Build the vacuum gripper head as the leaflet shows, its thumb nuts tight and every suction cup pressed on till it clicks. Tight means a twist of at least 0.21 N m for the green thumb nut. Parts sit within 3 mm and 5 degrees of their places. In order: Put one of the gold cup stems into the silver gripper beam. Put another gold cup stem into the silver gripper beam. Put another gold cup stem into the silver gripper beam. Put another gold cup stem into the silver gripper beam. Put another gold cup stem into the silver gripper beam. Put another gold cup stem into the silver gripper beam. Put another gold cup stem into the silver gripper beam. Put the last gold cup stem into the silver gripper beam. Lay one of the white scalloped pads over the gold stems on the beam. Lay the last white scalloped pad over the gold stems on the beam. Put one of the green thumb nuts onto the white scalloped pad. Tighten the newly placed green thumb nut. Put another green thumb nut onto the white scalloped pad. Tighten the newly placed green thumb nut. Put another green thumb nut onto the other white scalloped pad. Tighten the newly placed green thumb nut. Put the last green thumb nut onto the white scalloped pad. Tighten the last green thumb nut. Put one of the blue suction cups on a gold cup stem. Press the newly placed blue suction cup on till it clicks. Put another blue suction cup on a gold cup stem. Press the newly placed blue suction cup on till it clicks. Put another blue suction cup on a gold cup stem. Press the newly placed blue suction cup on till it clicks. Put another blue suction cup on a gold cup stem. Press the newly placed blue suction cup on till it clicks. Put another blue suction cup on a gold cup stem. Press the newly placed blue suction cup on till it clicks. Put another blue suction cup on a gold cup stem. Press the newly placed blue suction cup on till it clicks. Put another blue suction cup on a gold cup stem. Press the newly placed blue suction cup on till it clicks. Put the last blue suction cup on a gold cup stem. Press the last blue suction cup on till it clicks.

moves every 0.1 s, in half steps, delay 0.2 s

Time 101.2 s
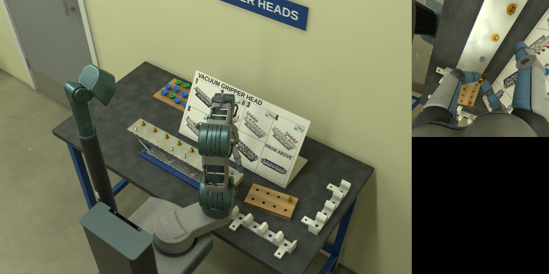C545 R504846566500600500581500559006t500488657i597500656m500513657r402500656e497757498

R493540503
R498530500
R500514500
hold
hold
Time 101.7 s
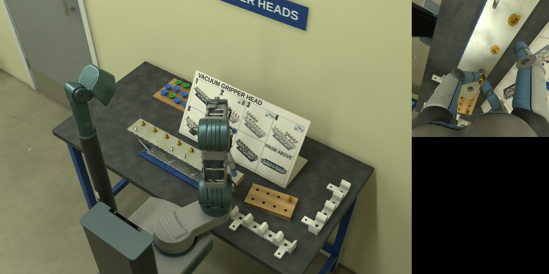C545 R500855567500600499581501559006t500488657i597500656m500513657r402500656e496757504

R500506500
R498512500
R498512502
R500510502
R500508500
R500508498
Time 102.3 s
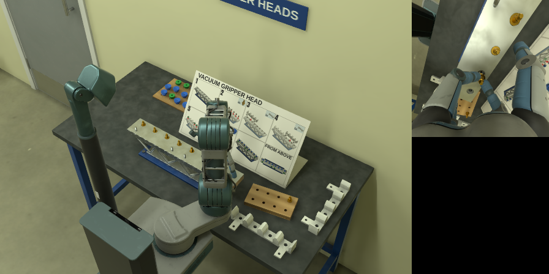C545 R499857568500600500581501559006t500488657i597500656m500513657r402500656e496757505

R500508500
R500510500
R500512500
R500512500
R500508500
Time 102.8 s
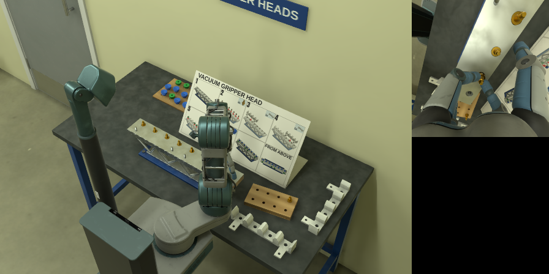C545 R499859568500600500581501559006t500488657i597500656m500513657r402500656e496757506

hold
hold
hold
Rt500505497m500491495
Rt500500501m500501500
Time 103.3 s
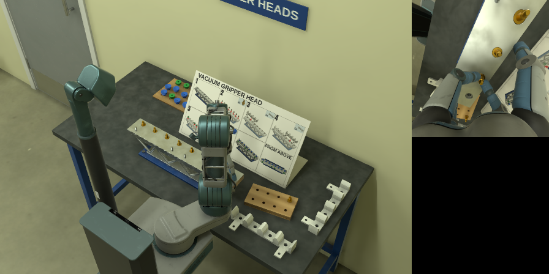C545 R499861568500600500581500559006t500488657i597500656m500513657r402500656e496757507

Rt500498500m500502500
Rt500496500m500504500
Rt500492499i508500496m500506499r492500496
Ri517500490m500506500r485500491
Ri518500489m500504500r483500490
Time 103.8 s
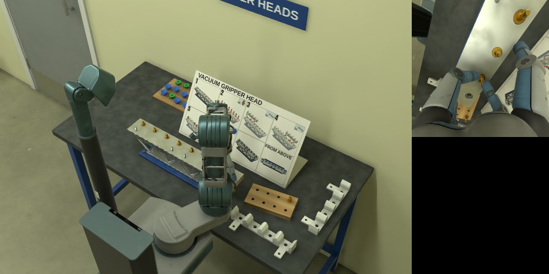C545 R499861568500600500581500559013t500485657i597500656m500516657r402500656e496757507

Ri517500488r484500489
Ri512500491r487500490
Ri509500493
Ri504500497r494500495
Ri503500498
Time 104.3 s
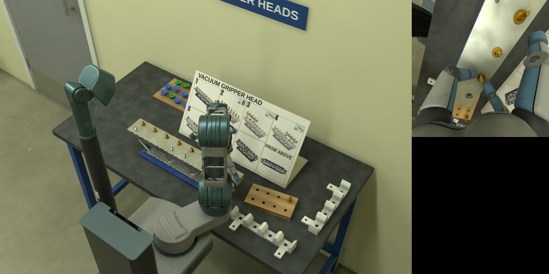C545 R499861568500600500581500559023t500479657i620500641m500521657r380500642e496757507

hold
R500498500
R500482500
R500462498
R502446498
R511442494
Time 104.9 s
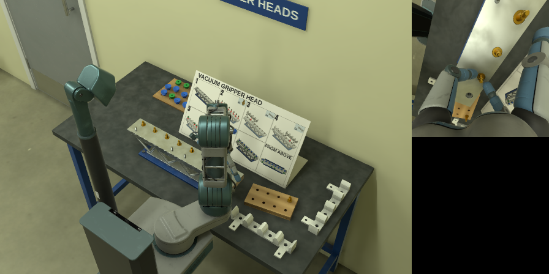C545 R499860568500600500581501559023t500479657i624500638m500521657r376500639e496757506

R542458484
R573478471500502500500
R593492461
R595496459
R595500459500502498500e520500483
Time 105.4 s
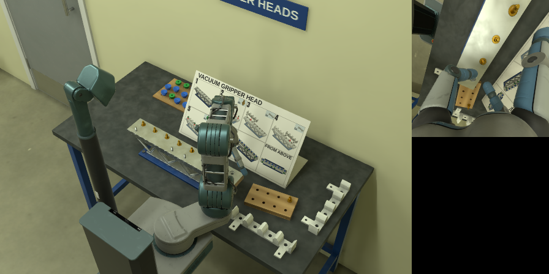C545 R505849565500600500581500559024t500479657i624500638m500521657r376500638e497757498

R595500461t500499500m500501500
R597500462500502498500
R595502461498504500500
R595502461m500501500
R595500461
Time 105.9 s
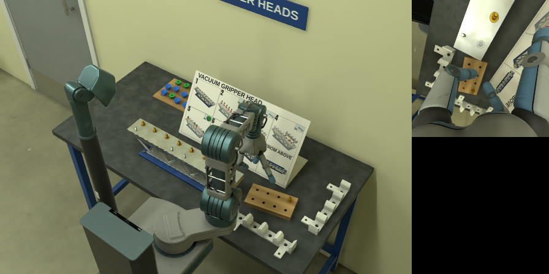C545 R533848554500600501581500558025t500478657i624500638m500522657r376500638e501757494

R595502461500502498500
R591506461t500499500m500501500
R584524463500504498500
R571546469
R547568480
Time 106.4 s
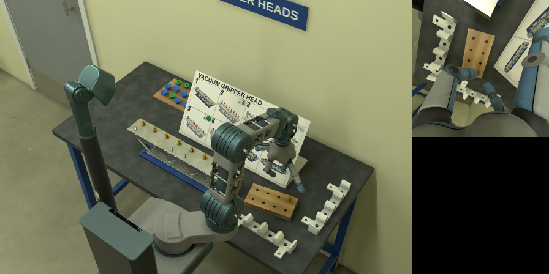C545 R558849544499600500583501556026t500478657i624500638m500523657r376500638e510758496

R524580490
R509584498
R502582500
R498568502
R498550502
